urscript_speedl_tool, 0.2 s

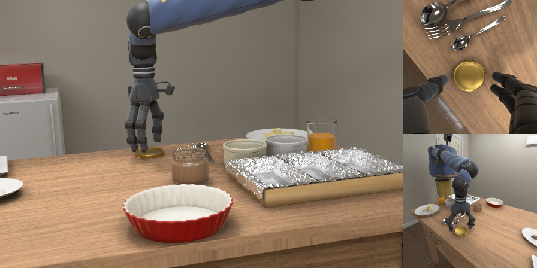R -162 309 1406, 1 100 -2, -33 -1 -94, 95, tips 0 -60 177, 15 58 178, -15 58 178. Camera 353, -1 21 98, 100 4 0

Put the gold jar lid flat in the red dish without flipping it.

speedl(in_tool([-0.002, -0.001, 0.051, 0.00, 0.00, 0.00]), a=5)
rq_move(95)
set_thumb([0.000, 0.000, 0.000])
set_index([0.000, 0.000, 0.000])
set_middle([0.000, 0.000, 0.000])
